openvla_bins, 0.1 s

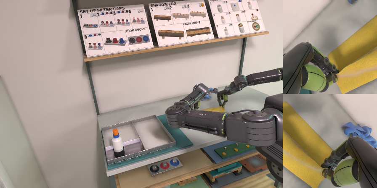R 553 76 1237, 9 91 39, -49 -30 82, 0, tips 15 36 124, 24 47 124, 7 48 126, -10 43 56, -22 42 51. L 351 116 1191, 8 92 40, 21 37 -90, 0, tips 15 -37 124, 25 -47 125, 6 -46 124, -10 -43 56, -22 -42 51. Base. Camera 699, -9 -91 -41

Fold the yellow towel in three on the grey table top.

127 130 133 127 128 127 1 128 128 128 128 128 128 128 128 128 128 128 128 128 128 128 127 131 133 126 129 127 0 128 128 128 128 128 128 128 128 128 128 128 128 128 128 128 128 128 128
